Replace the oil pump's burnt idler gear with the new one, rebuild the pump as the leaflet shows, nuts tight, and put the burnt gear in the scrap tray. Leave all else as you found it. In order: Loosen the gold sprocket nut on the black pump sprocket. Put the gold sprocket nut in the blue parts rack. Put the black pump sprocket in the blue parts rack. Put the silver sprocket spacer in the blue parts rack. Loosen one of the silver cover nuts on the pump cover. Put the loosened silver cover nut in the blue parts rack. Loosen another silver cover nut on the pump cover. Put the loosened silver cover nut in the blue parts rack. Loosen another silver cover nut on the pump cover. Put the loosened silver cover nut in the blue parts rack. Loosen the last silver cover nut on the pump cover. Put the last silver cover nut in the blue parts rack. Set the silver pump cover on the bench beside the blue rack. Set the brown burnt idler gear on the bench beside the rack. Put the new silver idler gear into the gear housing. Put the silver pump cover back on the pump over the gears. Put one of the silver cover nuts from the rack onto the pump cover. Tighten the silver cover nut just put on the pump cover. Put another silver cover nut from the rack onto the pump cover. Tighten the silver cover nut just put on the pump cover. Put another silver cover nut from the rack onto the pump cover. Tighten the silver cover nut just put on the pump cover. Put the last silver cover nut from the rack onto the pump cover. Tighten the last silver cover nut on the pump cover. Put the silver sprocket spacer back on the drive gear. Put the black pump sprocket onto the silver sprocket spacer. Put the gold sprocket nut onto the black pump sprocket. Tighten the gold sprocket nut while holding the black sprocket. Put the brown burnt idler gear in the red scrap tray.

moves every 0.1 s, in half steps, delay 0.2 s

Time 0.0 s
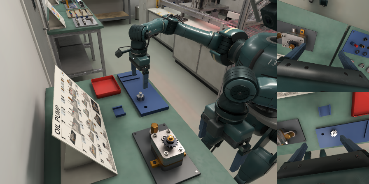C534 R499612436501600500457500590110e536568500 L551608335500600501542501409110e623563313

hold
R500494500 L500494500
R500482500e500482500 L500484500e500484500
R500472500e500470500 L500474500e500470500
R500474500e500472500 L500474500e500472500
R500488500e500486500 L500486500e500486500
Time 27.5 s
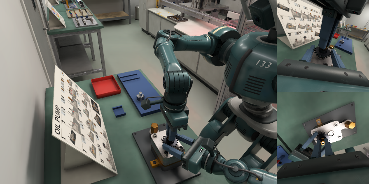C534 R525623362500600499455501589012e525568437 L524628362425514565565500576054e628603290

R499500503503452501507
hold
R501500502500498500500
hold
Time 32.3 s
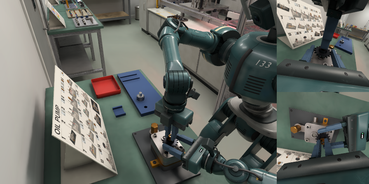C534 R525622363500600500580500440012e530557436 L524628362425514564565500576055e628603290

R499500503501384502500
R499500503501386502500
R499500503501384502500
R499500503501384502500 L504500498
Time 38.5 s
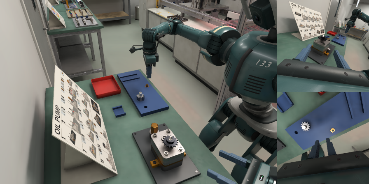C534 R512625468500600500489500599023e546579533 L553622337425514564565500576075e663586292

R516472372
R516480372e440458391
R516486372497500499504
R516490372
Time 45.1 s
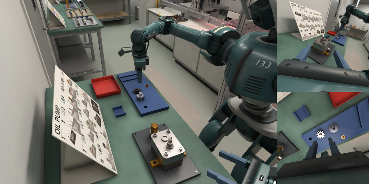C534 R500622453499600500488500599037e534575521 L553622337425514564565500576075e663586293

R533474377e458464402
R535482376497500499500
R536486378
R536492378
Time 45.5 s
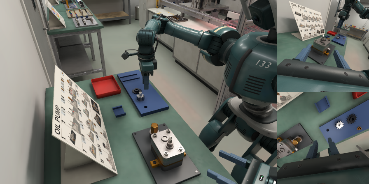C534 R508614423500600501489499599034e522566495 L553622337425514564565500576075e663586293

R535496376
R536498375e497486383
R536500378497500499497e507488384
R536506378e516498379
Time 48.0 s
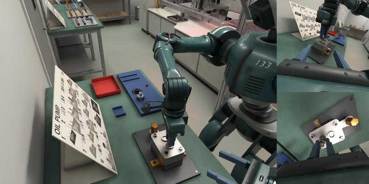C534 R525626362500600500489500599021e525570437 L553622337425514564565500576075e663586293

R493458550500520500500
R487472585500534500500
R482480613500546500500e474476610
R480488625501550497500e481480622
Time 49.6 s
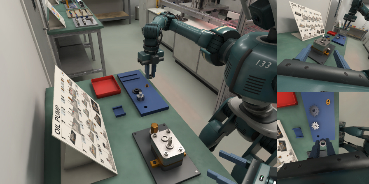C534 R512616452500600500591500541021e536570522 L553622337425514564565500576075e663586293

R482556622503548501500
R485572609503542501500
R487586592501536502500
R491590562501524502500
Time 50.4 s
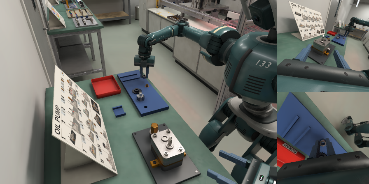C534 R506644493501600500599499485021e562586542 L553622337425514564565500576075e663586293

R500512500
R500506500
R500504500500500500510
hold
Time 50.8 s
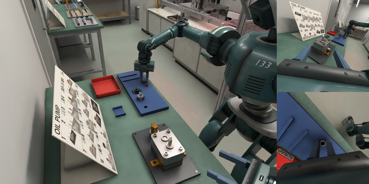C534 R506650493501600500599499485021e562586542 L553622337425514564565500576075e663586293

hold
hold
hold
hold
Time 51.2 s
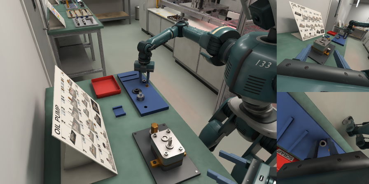C534 R506651494501600500599499485031e562586542 L553622337425514564565500576075e663586293

R499476498
R500448496498502501500
R506420478498510501500
R510406456500520500500
R514410426500530500500
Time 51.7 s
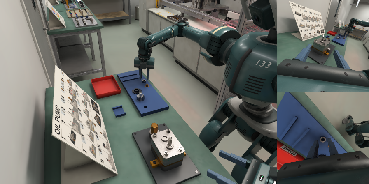C534 R507643493500600499599500483031e562586543 L553622337425514564565500576075e663586293

R517424402500540500497e440462465
R521442388500548500500e432448455
R524456382497550499500
R527466378497552499500
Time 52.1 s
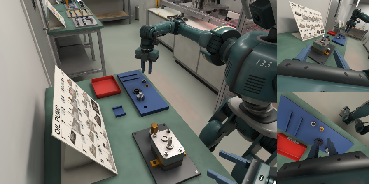C534 R510624475500600500591500459028e553581538 L553622337425514564565500576075e663585292

R526474374497554499500
R525480372497554499500
R525486375497554499497e442450402
R526490374496554500500e451452394
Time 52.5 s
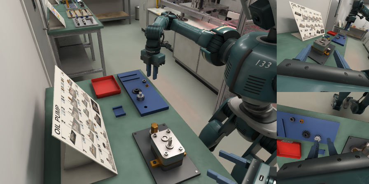C534 R515617449500600501568501426028e537569522 L553622337425514564565500576075e663586293

R526492374496554500500e460458385 L500500500
R527494371497554499500e467466381
R526496374497554499500e479468379
R526498374497554499500
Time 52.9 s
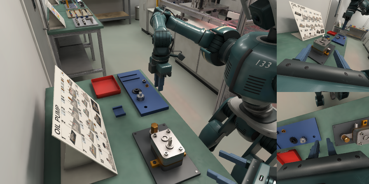C534 R522614418500600501527501404025e524556492 L553622337425514564565500576075e663586292

R527500375497554499497
R526504374497554499500
R526506374497554499496
R526510374497556499500
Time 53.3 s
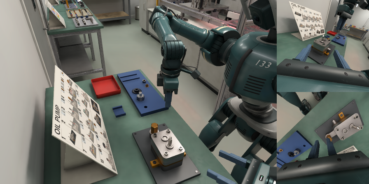C534 R527614390500600501485501401022e523552463 L553622337425514564565500576075e663586292

R525514379497554499500
R520522400497544499500
R514532426497532499500
R505548459497518499500
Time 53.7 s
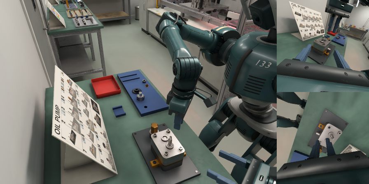C534 R532616367500600501452501412021e528553443 L553622337425514564565500576075e663586293

R499558485
R498554496
R500544500
R500528500
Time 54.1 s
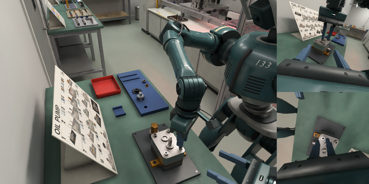C534 R534627359500600500442500418021e531558432 L553622337425514564565500576075e663586293

R498518501
R498510501
R500506500500500500486
hold
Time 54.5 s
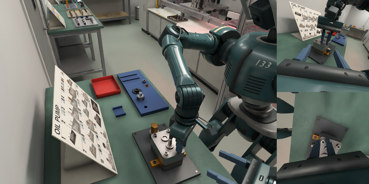C534 R533633359500600500442500418021e530562432 L553622337425514564565500576075e663586293

hold
hold
hold
hold
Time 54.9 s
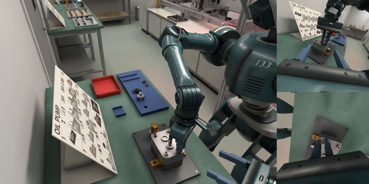C534 R533633359500600500442500418012e530562432 L553622337425514564565500576075e663586293

R500500500500452500500
R500500500501402502500
R500500500499386503500
R500500500498386501500
R500500500500384500500
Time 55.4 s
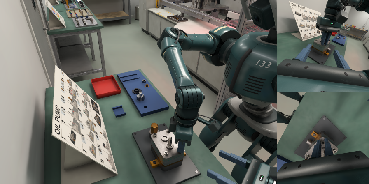C534 R533633359500600500487500401012e529564432 L553622337425514564565500576075e663586293

R501500502501384502500
R499500503498384501500
R499500503500384500500
R499500503501384502500
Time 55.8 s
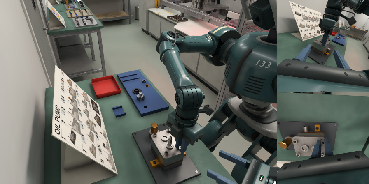C534 R534633359500600500569500427012e528568432 L553622337425514564565500576075e663586293

R499500503501384502500
R499500503501386502500
R499500503501384502500
R499500503500384500500
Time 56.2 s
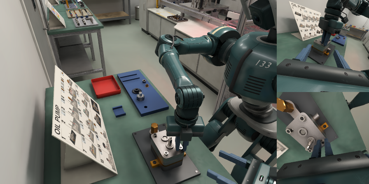C534 R534633359500600500600500508012e527571433 L553622337425514564565500576075e663586293

R499500503500384500500
R499500503501384502500
R499500503499384503500
R499500503499384503500
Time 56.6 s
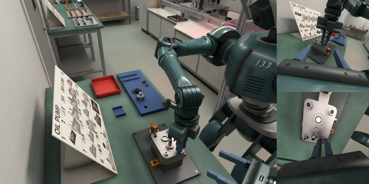C534 R534633359500600500556500583012e526574433 L553622337425514564565500576075e663586293

R499500503501386502500
R499500503501384502500
R499500503501384502500
R499500503501382502500
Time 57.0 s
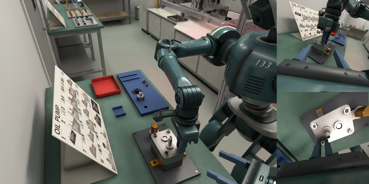C534 R534633359500600499471501596012e526576433 L553622337425514564565500576075e663586293

R499500503501390502500
R499500503501430502500
R497500504501468502510
R499500503501490502507
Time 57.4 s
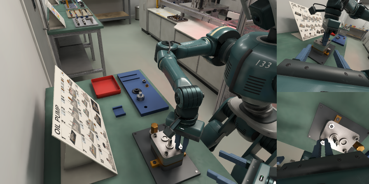C534 R534633359500600499410501543012e526578433 L553622337425514564565500576075e663586293

R498500501500498500500
hold
R500500500500508500500
R502500499500548500500
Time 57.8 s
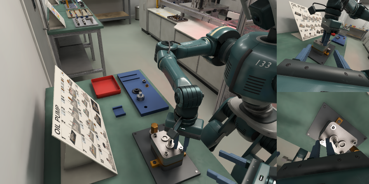C534 R533633359500600500407500536019e526578434 L553622337425514564565500576075e663586293

R502500499502592499500e503488501
R500500500501610497500
R500500500500610500500
R500500500500612500500
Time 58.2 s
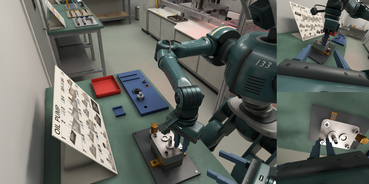C534 R534633359500600500433500574019e526577433 L553622337425514564565500576075e663586293

R500500500499612498500
R500500500499614498500
R500500500501614497500
R502500499502612499500
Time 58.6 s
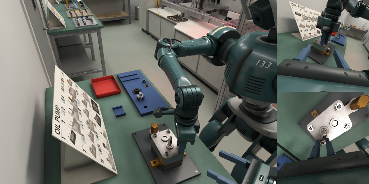C534 R533633359500600500513500599019e526575433 L553622337425514564565500576075e663586293

R500500500500610500500e504482498
R500500500500610500500
R500500500499612498500
R500500500499614498500
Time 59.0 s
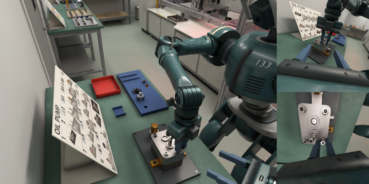C534 R533633359500600500584500555019e527572433 L553622337425514564565500576075e663586293

R500498500499612498500
R500500500502612499500
R500500500502612499500
R500500500500612500500
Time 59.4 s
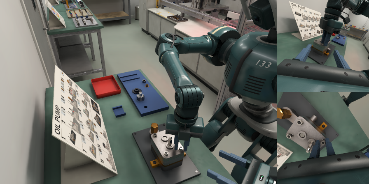C534 R533633359500600500596500472019e527570433 L553622337425514564565500576075e663586292

R500500500500612500500e506480499
R502500499499612498500
R500500500499612498500
R500500500501612497500
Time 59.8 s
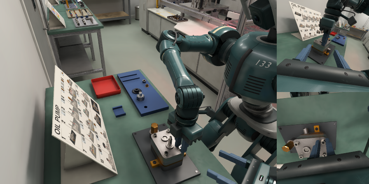C534 R533633359500600500541500409019e528567432 L553622337425514564565500576075e663586292

R500500500502612499500
R502500499500612500500
R502500499500604500500
R500500500500570500500e510482497
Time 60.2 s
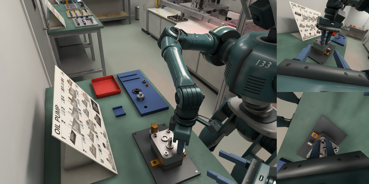C534 R533633359500600500457500410019e529563432 L553622337425514564565500576075e663586292

R498500501500532500487
R500498500
hold
hold
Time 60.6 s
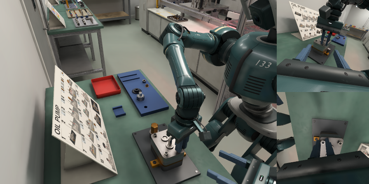C534 R533633359500600500422500437014e531560431 L553622337425514564565500576075e663586292

R500500500500492500500
R500500500500450500500
R500500500500406500500
R500498500500388500500
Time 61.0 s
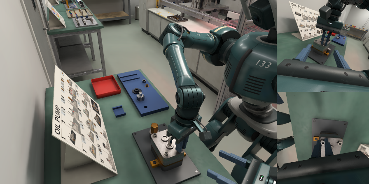C534 R533633359500600500427500431012e531560431 L553622337425514564565500576075e663586293

R500498500500384500500
R501498502501386502500
R501498502499386503500
R501500502498384501500
